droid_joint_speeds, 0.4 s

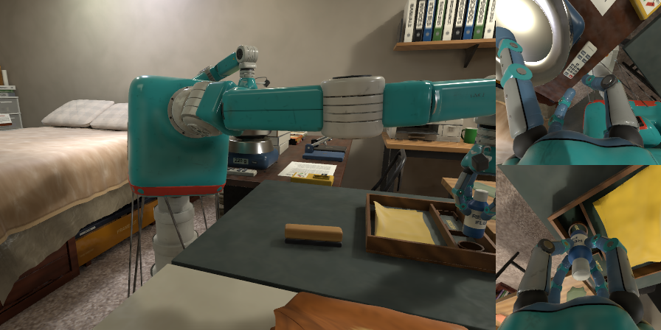R joints 67 78 -55 60 93 -95 -70, 506 -583 880, -1 3 -100, 40 92 3, 28, tips 0 -18 124, 21 0 123, 0 23 123, -20 0 122. L joints 94 76 -52 125 -61 103 33, 336 248 1026, 0 0 -100, 73 -69 0, 18, tips 0 16 123, 94 0 110, 0 -16 123, -93 0 111. Torso joints 332. Base. Camera -96 -948 1095, 33 91 -23, 94 -34 0

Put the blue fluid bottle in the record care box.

[-0.04, -0.02, 0.00, -0.01, -0.01, 0.05, 0.00, 0.90, 0.000, 0.000, 0.002, 0.000, 0.000, 0.000, 0.000, 0.000, 0.000, 0.000, 0.000, 0.000, 0.00, 0.00, 0.00, 0.00, 0.00, 0.00, 0.00, 0.85, 0.000, 0.000, 0.000, 0.000, 0.000, 0.000, 0.000, 0.000, 0.000, 0.000, 0.000, 0.000, 0.000, 0.000, 0.000, 0.000]
